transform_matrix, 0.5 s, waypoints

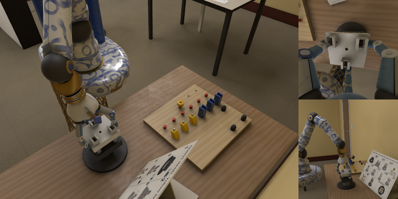R 425 -169 132, 12 14 -98, -47 -87 -18, 94, tips 0 -61 147, 51 30 147, -38 23 147. Base. Camera 873 -322 704, -54 45 -71, 66 75 -2
matrix: 0.877 -0.466 0.115 0.425 -0.479 -0.867 0.140 -0.169 0.034 -0.178 -0.983 0.132; gripper: 0.094; thumb: 0.000 -0.061 0.147; index: 0.051 0.030 0.147; middle: -0.038 0.023 0.147
base: 0.000 0.000 0.000

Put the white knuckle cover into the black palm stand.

matrix: 0.877 -0.466 0.116 0.426 -0.479 -0.866 0.140 -0.169 0.035 -0.179 -0.983 0.120; gripper: 0.079; thumb: 0.001 -0.041 0.147; index: 0.028 0.005 0.143; middle: -0.030 0.016 0.145
